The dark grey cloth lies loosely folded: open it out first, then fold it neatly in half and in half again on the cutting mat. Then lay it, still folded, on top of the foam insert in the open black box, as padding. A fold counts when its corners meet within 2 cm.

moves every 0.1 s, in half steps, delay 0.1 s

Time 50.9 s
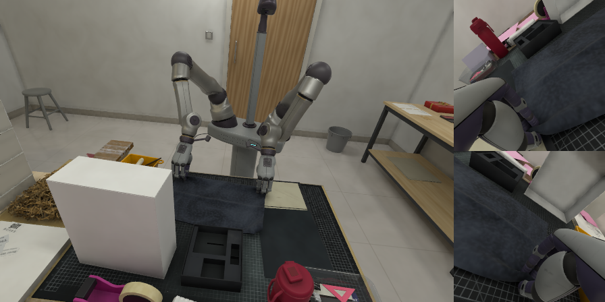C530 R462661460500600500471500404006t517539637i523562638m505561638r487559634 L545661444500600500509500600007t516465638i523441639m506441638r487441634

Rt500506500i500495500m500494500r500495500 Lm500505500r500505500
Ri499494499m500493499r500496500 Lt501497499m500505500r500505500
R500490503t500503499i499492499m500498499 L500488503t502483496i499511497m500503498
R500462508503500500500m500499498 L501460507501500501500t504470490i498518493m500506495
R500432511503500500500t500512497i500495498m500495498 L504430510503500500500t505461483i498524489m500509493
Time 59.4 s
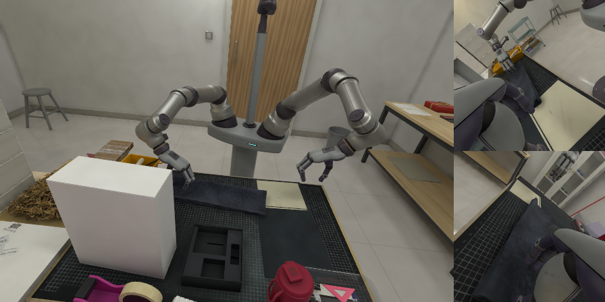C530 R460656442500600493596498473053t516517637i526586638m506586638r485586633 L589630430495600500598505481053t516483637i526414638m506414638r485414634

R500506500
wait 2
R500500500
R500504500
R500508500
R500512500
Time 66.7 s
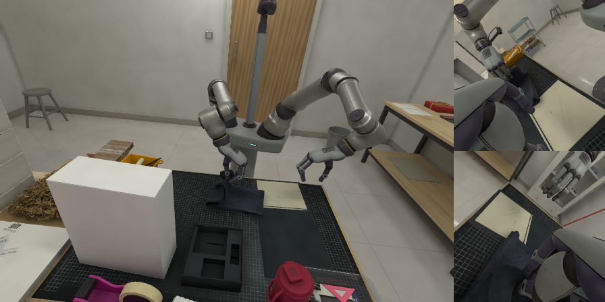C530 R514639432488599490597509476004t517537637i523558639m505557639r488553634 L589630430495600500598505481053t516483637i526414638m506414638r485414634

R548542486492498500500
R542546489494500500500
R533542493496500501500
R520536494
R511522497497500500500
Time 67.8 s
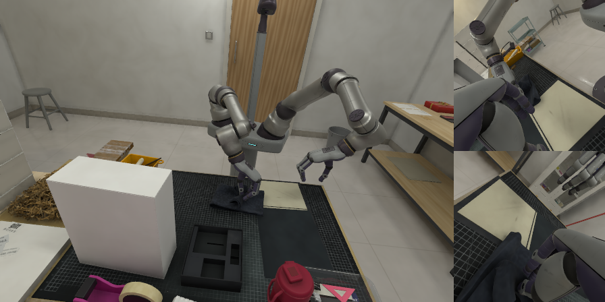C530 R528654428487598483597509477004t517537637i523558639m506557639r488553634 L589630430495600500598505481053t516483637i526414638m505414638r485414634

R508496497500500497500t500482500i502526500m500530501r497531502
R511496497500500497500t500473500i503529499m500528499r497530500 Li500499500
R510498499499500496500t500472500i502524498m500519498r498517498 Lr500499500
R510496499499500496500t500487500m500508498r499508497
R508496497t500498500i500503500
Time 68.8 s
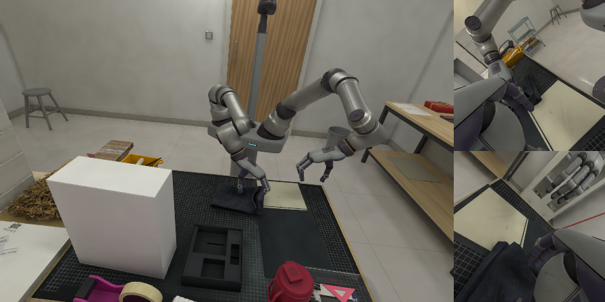C530 R532648427496598481597500475061t516513637i526590638m506590638r485590633 L589630430495600500598505481062t516488637i526410638m505409638r485409634

R477456503
R446470511501498499500
R418472517503498500500 L492500500
R401468519504498501500 L479502499
R391466526506498503500 L469504497
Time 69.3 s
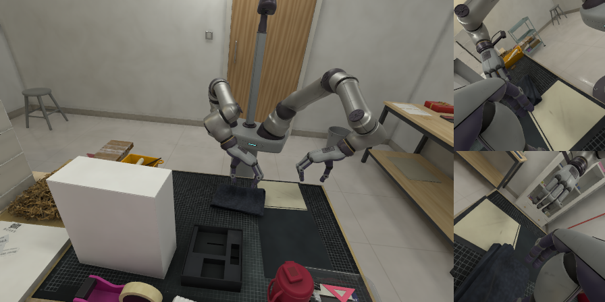C530 R522637429501598481597494476060t516513637i526590638m506590638r485590633 L588630430495600500598505481062t516488637i526410638m506409638r485409634

R387468531506498503500 L466504497
R390470536504500501500 L462504496
R394474546504502501500 L456504496
R404476551506516500500 L452504497
R418480551507534499500 L451504496
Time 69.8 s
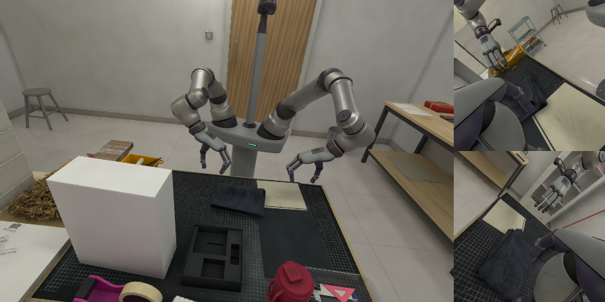C530 R492628438500599485597497476060t516513637i526590638m506590638r485590633 L578631429495600500598505481062t516488637i526410638m506409638r485409634

R421484556506542497500 L449506494
R418484565506544497500 L446506494
R412484570506544497500 L448504496
R411484572506544497500 L452504497
R408484575506544497500 L453504496501500501500
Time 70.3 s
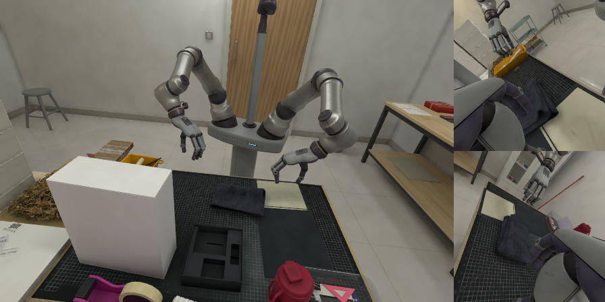C530 R469624455498600491581496442060t516513637i526590638m506590638r485590633 L564633427496600501598504481062t516488637i526410638m506409638r485409634

R406484576506542497500 L456506496
R406484576506542497500 L459504496
R408482577506542497500 L462504496
R412484573504540499500 L465504496
R419486566504538499500 L469504497
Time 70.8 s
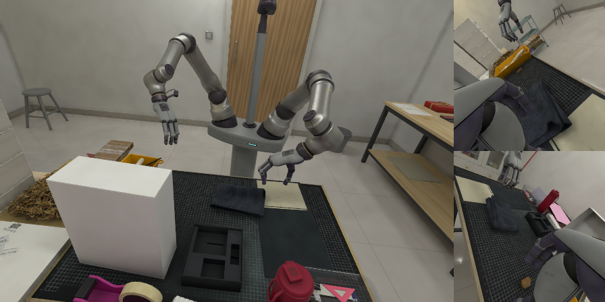C530 R443619476499600496551497414060t516513637i526589638m505590638r485590633 L552634426495600501598505481062t516488637i526410638m506409638r485409634

R428488558504534499500 L470502498
R438488551504528499500 L472502497
R450492541504522499500 L476502496
R460494531503516500500 L479502499
R474496520503510500500 L482502499
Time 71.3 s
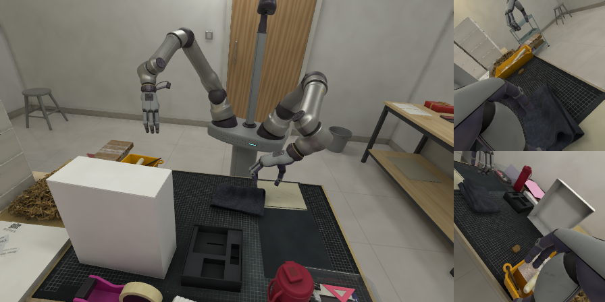C530 R424616491500600499523499403060t516513637i526589638m506590638r485590633 L544635425495600501598505481062t516488637i526410638m506409638r485409634

L484502499
R499500501500502500500 L490502499
L494500500
hold
hold
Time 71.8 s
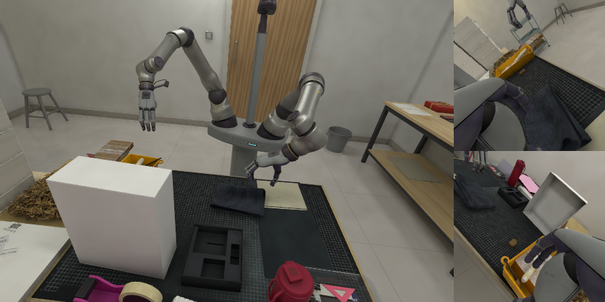C530 R421616494501600500518500402060t516513637i526589638m505590638r485590633 L541635425495600501598505481062t516488637i526410638m505409638r485409634

L501524487500502503500t500499500i500501500m500501500r500501500
L500548475501502504500t500495500i500505500m500505500r500505500
L500562469501500504500
R500500500 L500560469500500506500t500495500i500505500m500505500r500504500
L500556477t500496500i500502500m500501500r500502500
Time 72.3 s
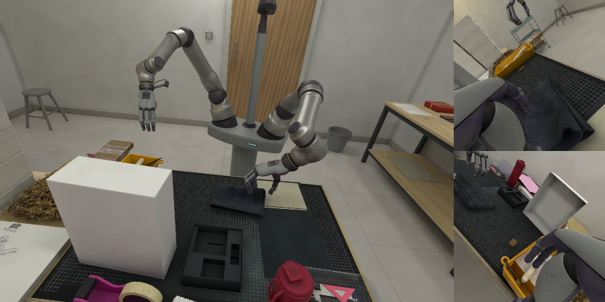C530 R421616494501600500518500402060t516513637i526589638m505590638r485590633 L541643421493600502598508480055t517485637i526413638m506413638r485413634

L499548487t501487498i499507499m500504499
L500538494t500499500i500502500m500501500
L501528499i500499500
L500514500
Lt500503500m500499500
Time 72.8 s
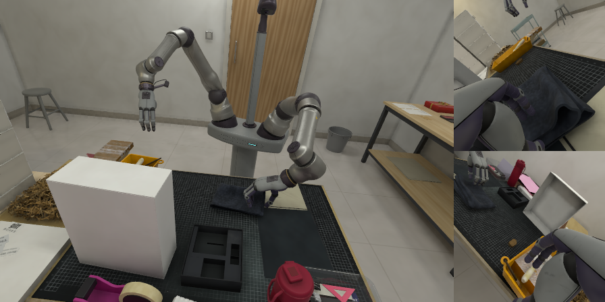C530 R421616494501600500518500402060t516513637i526589638m506590638r485590633 L541656417491600502598509480047t517480637i525417638m506416638r485414634

hold
L500500500
hold
L500506500
L500510500
L500512500
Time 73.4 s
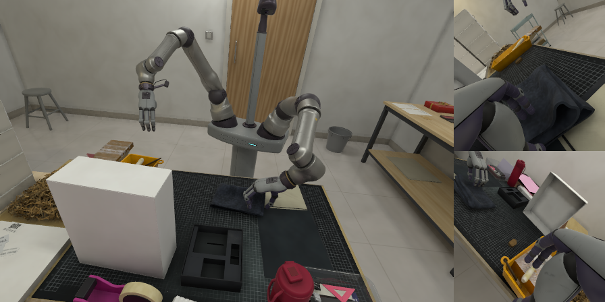C530 R421616494501600500518500402060t516513637i526589638m506590638r485590633 L541657417491600502598509480050t517482637i525416638m505415638r485414634

L500510500
L500510500
L500512500
L500512500
L499510499
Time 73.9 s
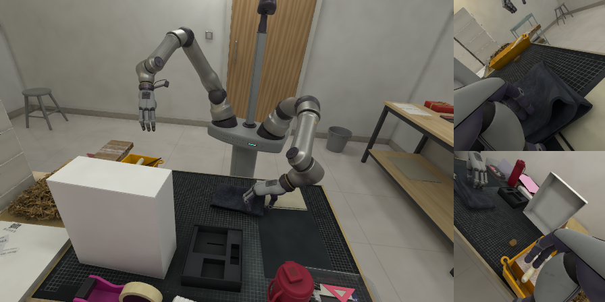C530 R421616494501600500518500402060t516513637i526589638m506590638r485590633 L541660417491600502598509480050t517482637i525416638m505415638r485414634

L499512499
L500498500
Lm500500501
hold
hold
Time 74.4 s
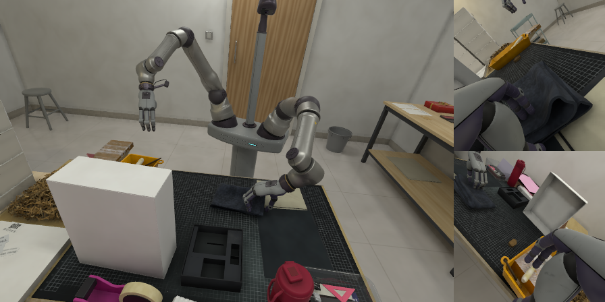C530 R421616494501600500518500402060t516513637i526589638m505590638r485590633 L541661417491600502598509480050t517482637i525416638m506415638r485415634

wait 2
L497500500500500503500t500496500i500504500m500505500r500505500
L494500500t500495500i500505500m500506500
L494502500500500503500m500506500r500506500
L494502500t500496500i500505500m500506499r501506500
L494500500t500496500i500504500m500506499r501506500
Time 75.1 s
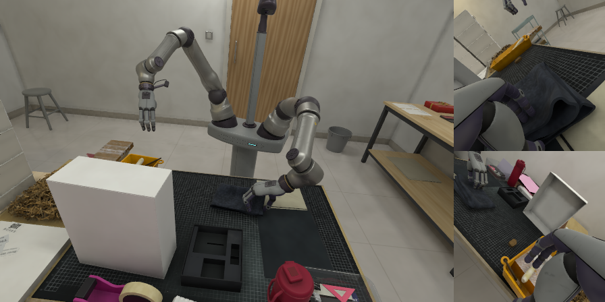C530 R421616494501600500518500402060t516513637i526589638m506590638r485590633 L539661417489599502597512480040t517477637i525420638m506421638r486420634

L493498501500500497500t500496500i500504500m500506500r501506500
L493498501499500493500t500496500i500505500m500505500r501506500
L492498503497500489500t500496500m500505500r501506500
L492498503497500486500t500496500i500504500m500506500r501506500
L490498501497498483500t500495500i500505500m500505500r501506500
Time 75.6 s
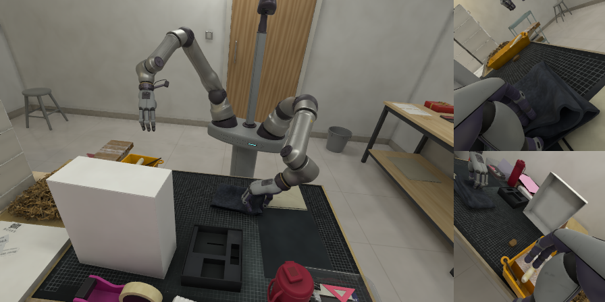C530 R421616494501600500518500402060t516513637i526589638m506590638r485590633 L538660418495600501598505480028t517472637i524427638m506429638r487430634

L489498503496500482500t500495500m500505500r501506500
L489498503496500482500t500495500i500505500m500506500r501506500
L490500501497500483500t500495500i500505500m500506500r501506500
L490500501497500486500t499495500i500505500m500506500r501506500
L496500501499500490500t499495500i500505500m500506500r501506500
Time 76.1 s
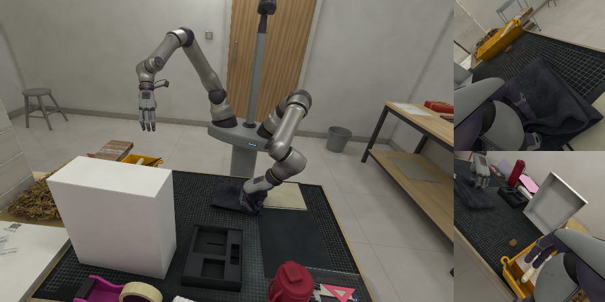C530 R421616494501600500518500402060t516513637i526589638m505590638r485590633 L535659418511599498597489480013t517465637i524434638m506437638r487440634

L499500501t500494500i500505500m500506500r501506499
L500502500499500499500t500494500i499506500m500507499r500505499
Lt500493500i499506500m500508499
Lt500496499i499507499m500503498
L500502500i499508498
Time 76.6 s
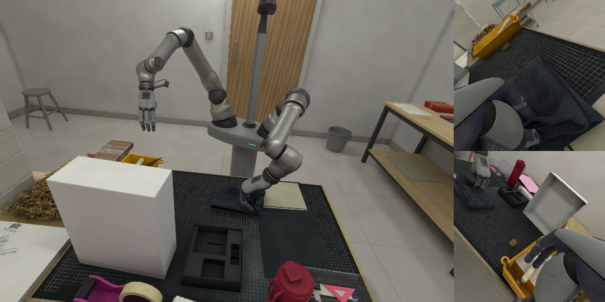C530 R421616494501600500518500402060t516513637i526589638m506590638r485590633 L535659418514599497597486480006t516463639i523440639m505441640r488447633

Lt501487497m500507497
L500498500t503473491i499513495m500511496
L500486500501500507500t504461483i498520490m500515493
L499474499504500516500t505458480i498523489m500516492
L499470499504500518500
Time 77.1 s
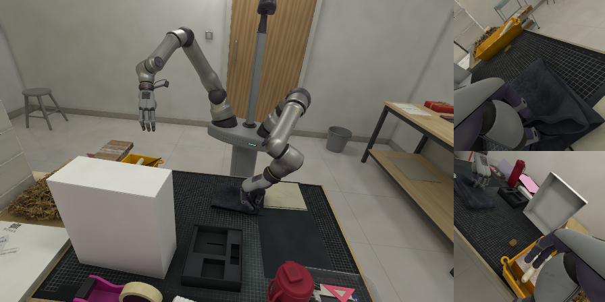C530 R421616494501600500518500402060t516513637i526589638m506590638r485590633 L535657418510599498597490480001t517460638i523442638m506442640r488447633

L499472501504500518500
L499482501503500511500
L500494500
Lm500516491
hold
hold
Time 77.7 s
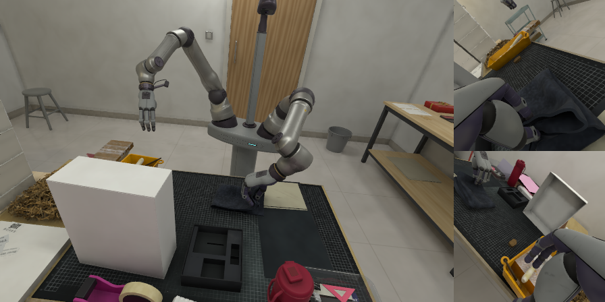C530 R421616494501600500518500402060t516513637i526589638m506590638r485590633 L534652418500600500598500480001t517459638i523441639m506442640r488447633

L510508510
L520514520
L514520517
L504522510
L500516506
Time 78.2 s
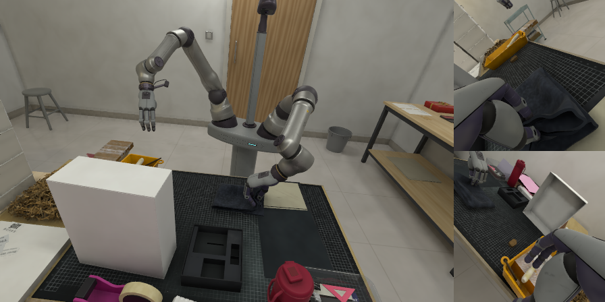C530 R421616494501600500518500402060t516513637i526589638m506590638r485590633 L536656422500600500598500480001t517459638i523441639m506442640r488447633

hold
hold
hold
L504498499t504466484i498519491m500511493r500497501
L508498497t501490495i500498499m500493499r499487502
L511496497t500520500i502477500m500477499r497467502
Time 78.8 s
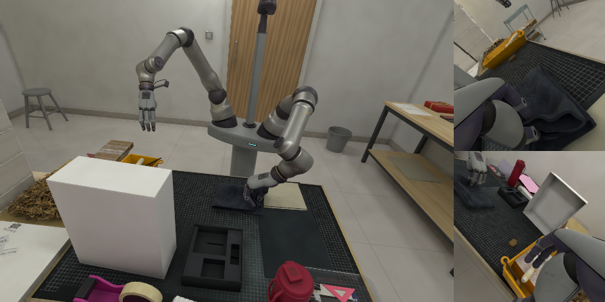C530 R421616494501600500518500402060t516513637i526589638m506590638r485590633 L537657422500600500598500480001t517459638i523441639m506441640r488446634

L510496499t500531500i503471499m500475499r497466500
L508498497t500533500i503474499m500474498r498478498
L508498497t500516499i501487499m500486499r499490498
L511498497t500504499m500494499
L510492499t500499500
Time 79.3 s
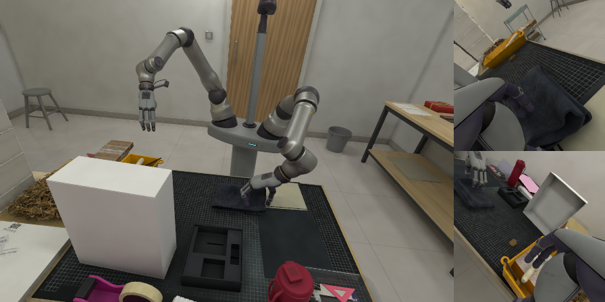C530 R421616494501600500518500402060t516513637i526589638m506590638r485590633 L540656421500600500598500480063t517489637i526409638m506409638r485410634

L506474500i500501500
L501454501
L490448510500500503500
L479454518
L476466521500500503500
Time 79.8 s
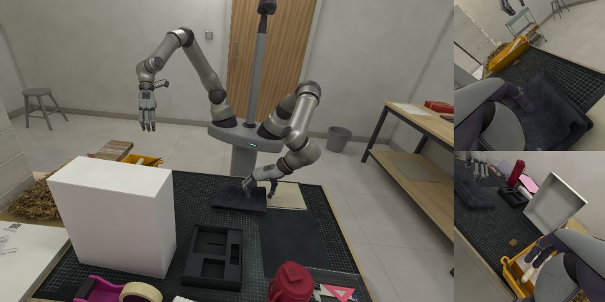C530 R421616494501600500518500402060t516513637i526589638m505590638r485590633 L539647423499600500598501480062t517488637i526410638m506409638r485409634

L479478518501500504500
L489490511
hold
L500498500
hold
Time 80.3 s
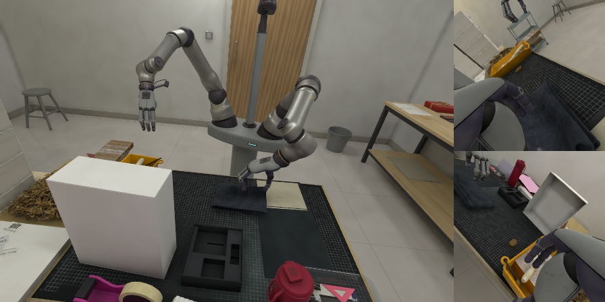C530 R421616494501600500518500402060t516513637i526589638m505590638r485590633 L536642426497600500598503480062t517488637i526410638m506409638r485408634

hold
hold
L494522503500492497500
L489544506500486497500
L490548504500490497500
L496542501500496500500
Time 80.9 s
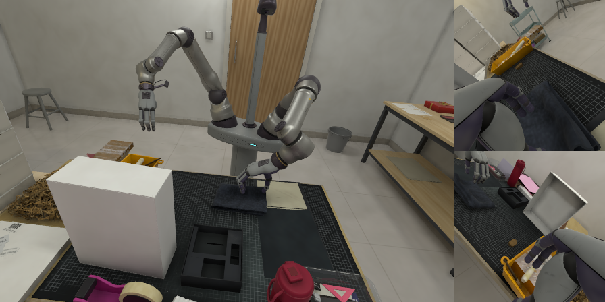C530 R421616494501600500518500402060t516513637i526589638m505590638r485590633 L534647426498600500599502485062t517488637i526410638m506409638r485408634

L499534501
L501526501
L500514500
hold
hold
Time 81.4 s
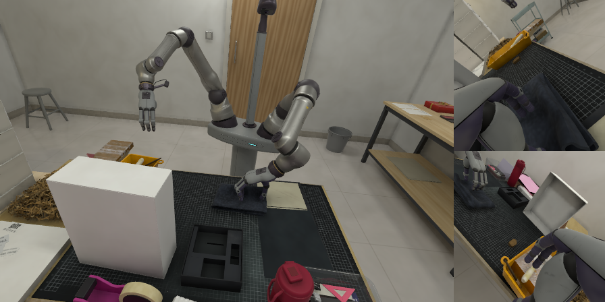C530 R421616494501600500518500402060t516513637i526589638m505590638r485590633 L534655427498600500599502487062t517488637i526410638m506409638r485408634

hold
L500502500
L500506500
L500510500
L500512500
L500512500
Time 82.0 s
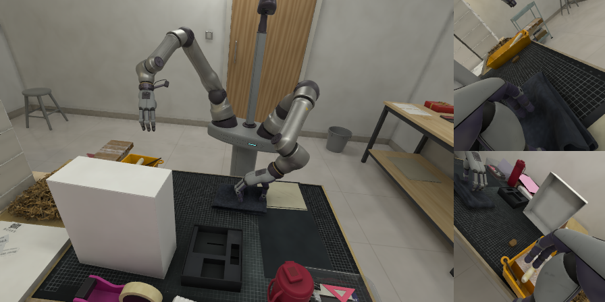C530 R421616494501600500518500402060t516513637i526589638m506590638r485590633 L534657427498600500599502487062t517488637i526410638m505409638r485408634

L500510500
L500510500
L500512500
L500512500
L500514500
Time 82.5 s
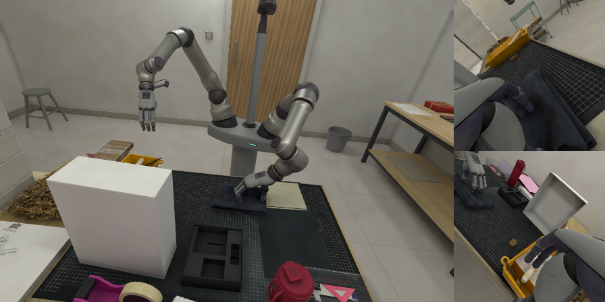C530 R421616494501600500518500402060t516513637i526589638m506590638r485590633 L534660427498600500599502487062t517488637i526410638m506409638r485408634

L500516500
L500516500
L500498500
L500498500i500499500
Lm500500501
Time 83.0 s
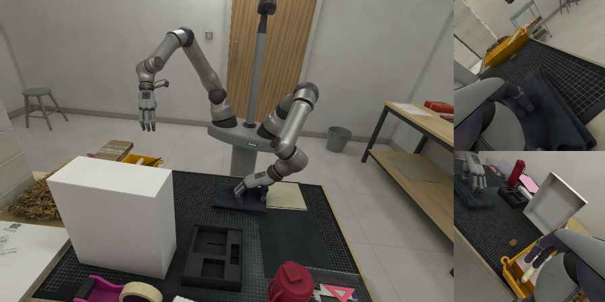C530 R421616494501600500518500402060t516513637i526589638m505590638r485590633 L534659426499600500599501487062t516488637i526410638m505409637r485409634

hold
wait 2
L499506501t500495500i500505500m500506500r500505500
L497506500
L497506500i500505500m500506499r500505500
L496506501t500495500i500505500m500506499r500505500
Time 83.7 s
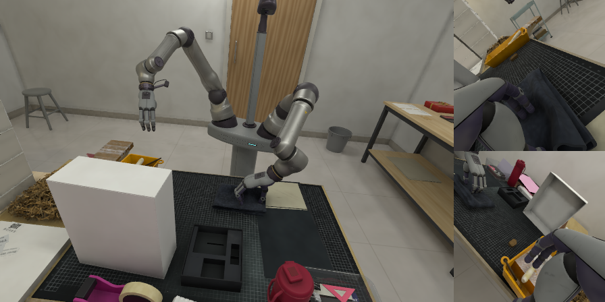C530 R421616494501600500518500402060t516513637i526589638m506590638r485590633 L534660426498600500599502487056t516486637i526413638m506414638r485413634

Lt500495500i500505500m500506500r500505500
L496504501i500505500m500505500r500505500
Lt500495500i500505500m500505500r500505500
L496504501i500505500m500506500r500505500
Lt500495500i499505500r500505500
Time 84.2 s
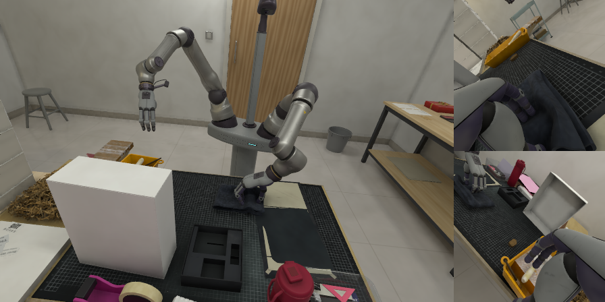C530 R421616494501600500518500402060t516513637i526589638m505590638r485590633 L533660427498600500599502487046t516482637i525419638m506420638r486420634

L496506501t500495500i499506500m500506500r500505500
Lt500495500i499506500m500506500r500505500
L496504501t500494500i499506500m500506500r500505500
Lt501494500i499507500m500506500r500505500
L497504500t501494500i499507500m500507500r500505500
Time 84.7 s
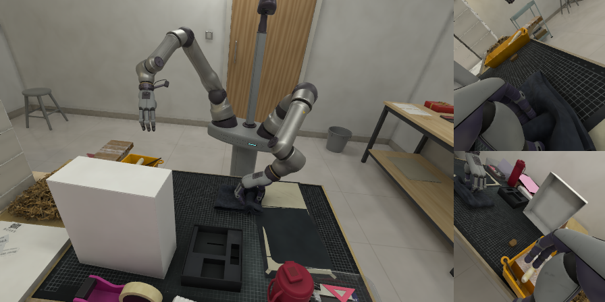C530 R421616494501600500518500402060t516513637i526589638m505590638r485590633 L532660427498600500599502487035t516478637i524426638m505428639r486427634

L497504500t500493499i499507499m500507499r500505500
Lt500493500i499508499m500507499r500505500
L499504501t500493500i499507499m500507499r500505500
Lt500498500i499506500r500505500
Li499507499m500507499r500505500
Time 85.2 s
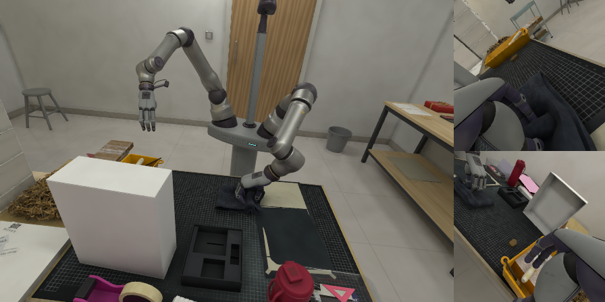C530 R421616494501600500518500402060t516513637i526589638m505590638r485590633 L531660427498600500599502487024t516475638i524435638m506435639r487435634

Li499507499m500507499r500506500
Li499508499m500507499r501506500
L500502500i499507499m500507499r501506500
L496484501t501488498i500506498m500504498r501506500
L489466503500500497500t502472494i499513495m500508496
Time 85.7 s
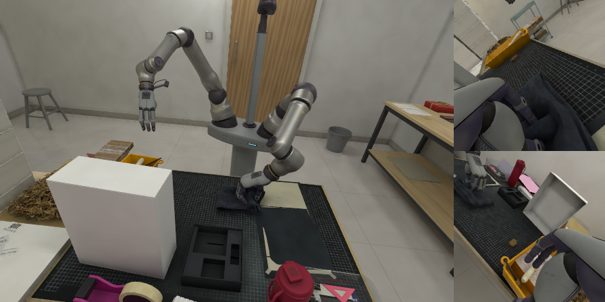C530 R421616494501600500518500402060t516513637i526589638m505590638r485590633 L530659427498600500599502487020t516477638i523440639m505441639r488443634

L482452504t504459487i498520491m500511494r500504499
L480450503t504458484i498522489m500512493
L483454503t504459484i498522490m500513494r500502499
L486464503i498522490m500513494
L493476501499498499500t503461484m500514494
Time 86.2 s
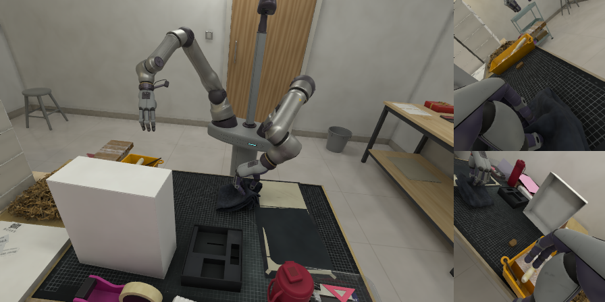C530 R421616494501600500518500402060t516513637i526589638m505590638r485590633 L526647428499600500599501487010t518468637i523443638m505442638r488446634

L497492500i498524489m500515493
Lt503460483i498524489m500515493
Lt503459483i498525489m500515493
Lm500515492
Lt503458482i498525488m500515492
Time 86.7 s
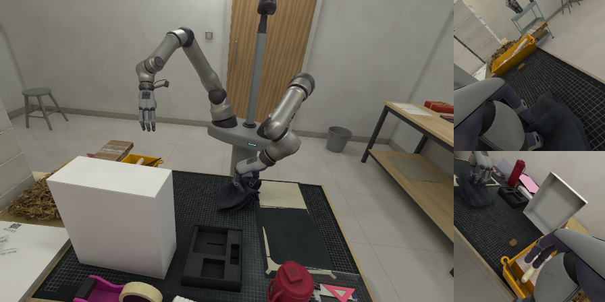C530 R421616494501600500518500402060t516513637i526589638m505590638r485590633 L525645428500600500599500488008t518469637i523445638m506444639r488446634

Lt503457482
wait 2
L484470501501492501500
L469440506503482503500
L459418507500476503500
L455414505500474503500
L458418500501470504500
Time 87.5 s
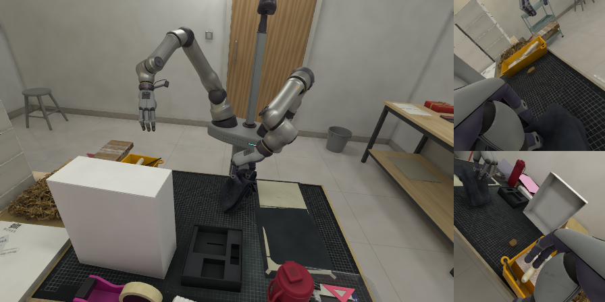C530 R421616494501600500518500402060t516513637i526589638m506590638r485590633 L519634429498600500600502499008t517469637i523445638m506444639r488446634

L463428494503468500500
L473452493504468493500
L480474491506468486500
L489484491504468482500
L489484491503468483500
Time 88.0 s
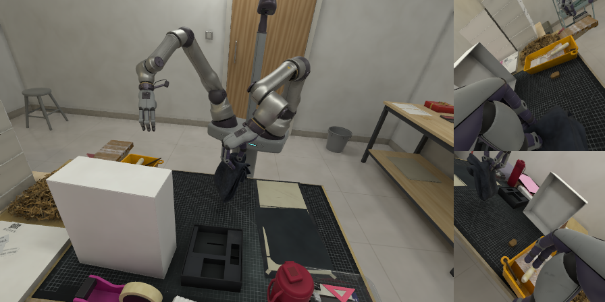C530 R421616494501600500518500402060t516513637i526589638m505590638r485590633 L511618427503600503596497528008t516469637i523445638m506444639r488446634

L490486490500468486500
L492488489499466484500
L492488489496466487500
L492488489494466489500
L492486489493466493500t507456482
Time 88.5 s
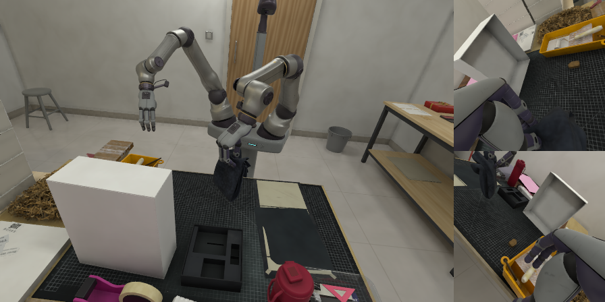C530 R421616494501600500518500402060t516513637i526589638m506590638r485590633 L509615424515599506581484556008t514470637i523446638m506444639r488446634

L492488489492466494500
L494488486490466496500
L493488484489466497500
L493488484486466500500
L494488483484466501500
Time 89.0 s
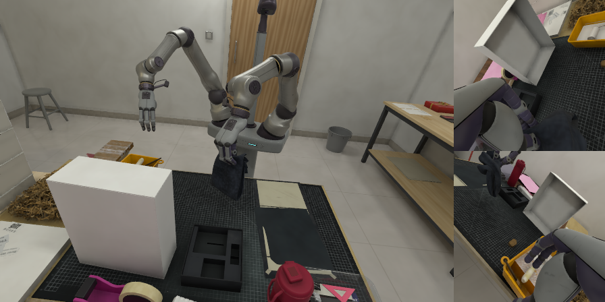C530 R421616494501600500518500402060t516513637i526589638m506590638r485590633 L507611421519598504558486580008t512469637i523447637m505444640r488445635

L494488480483466506500
L493488482483468508500r501508496
L496490482482470510500
L496490482482472513500
L497492480482474515500
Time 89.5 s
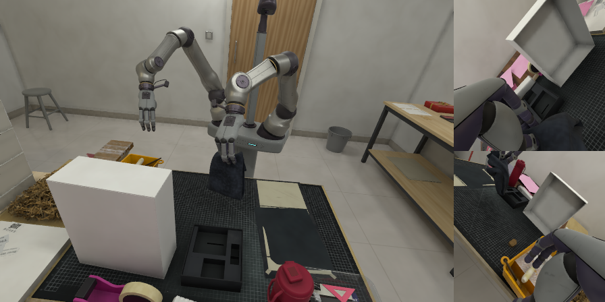C530 R421616494501600500518500402060t516513637i526589638m506590638r485590633 L505608415514599493532502595007t510469637i523447637m506444640r488445635

L497494480480474517500
L499496479480476520500
L499496476480478520500
L499498465476486513500
L495500452470496504500
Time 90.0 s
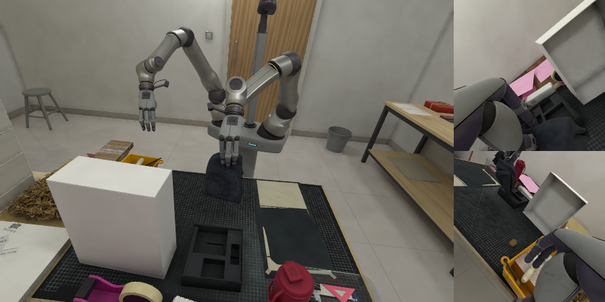C530 R421616494501600500518500402060t516513637i526589638m506590638r485590633 L504606408501597477507523597007t509469637i522448637m505443640r488445635

L493504431467500501500
L492504412465500501500
L493508405462500501500
L495508407462500504500
L495508409462502504500
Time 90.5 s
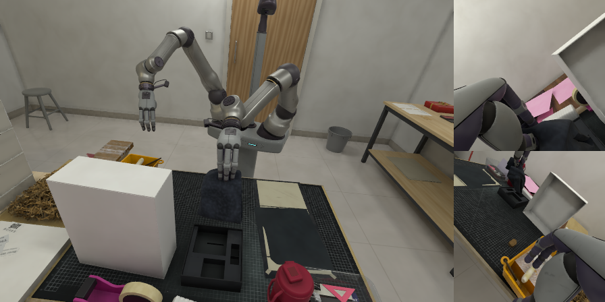C530 R421616494501600500518500402060t516513637i526589638m505590638r485590633 L502607388500586449506551586006t509468637i522448637m505443640r488445635

L496508411462502504500
L496508419463502506500
L496506428463502506500
L496506442467502504500
L497506458473502504500
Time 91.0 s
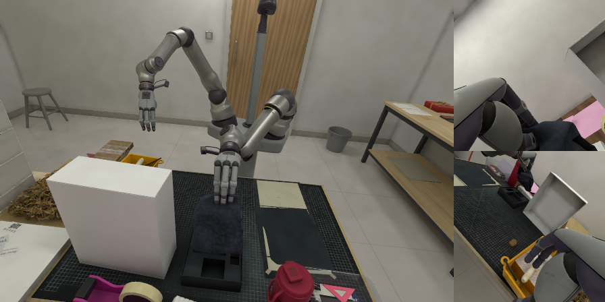C530 R421616494500600500518500402060t516513637i526589638m506590638r485590633 L501608364497565424505576564006t510467637i522447637m505442641r488445634

L501502476
L501500493494500503500
hold
hold
L500500500497500500500
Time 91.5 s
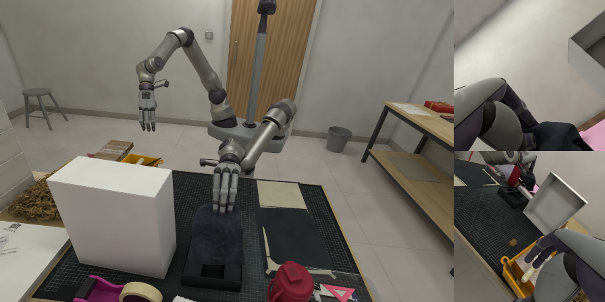C530 R421616494501600500518500402060t516513637i526589638m505590638r485590633 L501608358495555417504583555006t510467637i522447637m505442641r488446634

hold
hold
hold
hold
hold
L500524492
